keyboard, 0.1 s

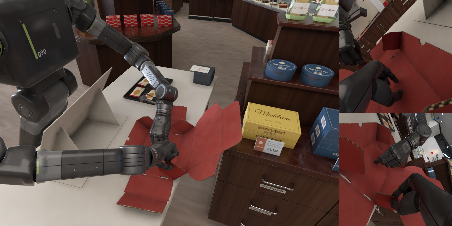R 3 586 453, 45 89 4, 20 -14 97, 0, tips 13 38 124, 18 51 126, 7 45 63, -10 43 56, -22 42 51. L -43 651 600, 6 99 -12, 30 10 95, 9, tips 15 -30 123, 15 -64 125, 6 -44 74, -10 -41 66, -21 -39 60. Base. Camera 1470, 0 62 78, 100 -1 0

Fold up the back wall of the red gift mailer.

R> a7 f3 w1 L> z11
